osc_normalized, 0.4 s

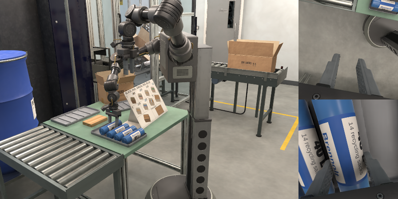R 486 -61 50, 7 8 -99, 74 -67 0, 53. L 362 366 529, 0 0 -100, -70 -71 0, 30. Base. Camera 379 1683 826, -8 -94 -32, -100 9 -2

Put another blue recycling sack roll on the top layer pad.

[-0.022, -0.237, 0.420, -0.001, -0.003, -0.173, 0.21, 0.000, 0.000, 0.000, 0.000, 0.000, 0.000, 0.45, 0.000, 0.000, 0.000]
